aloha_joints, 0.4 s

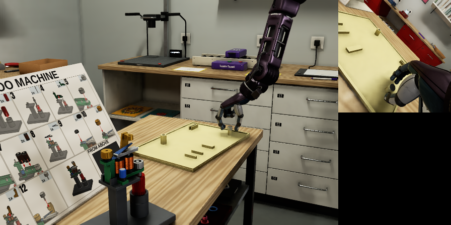R joints 50 75 -122 91 -24 -34 143, 312 -454 37, 1 0 -100, 90 -44 1, 30, tips 13 18 105, 20 61 105, 5 61 105, -8 34 56, -18 33 50. Torso joints 891. Base. Camera 551 677 402, -4 -96 -27, -100 4 0
[0.867, 1.305, -2.128, 1.582, -0.411, -0.592, 2.497, 0.37, 0.013, 0.018, 0.105, 0.020, 0.061, 0.105, 0.005, 0.061, 0.105, -0.008, 0.034, 0.056, -0.018, 0.033, 0.050, 0.891, 0.000, 0.000, 0.000]

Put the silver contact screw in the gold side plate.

[0.867, 1.305, -2.128, 1.582, -0.410, -0.592, 2.497, 0.18, 0.013, 0.024, 0.105, 0.020, 0.055, 0.106, 0.005, 0.056, 0.105, -0.008, 0.034, 0.056, -0.018, 0.033, 0.050, 0.891, 0.000, 0.000, 0.000]
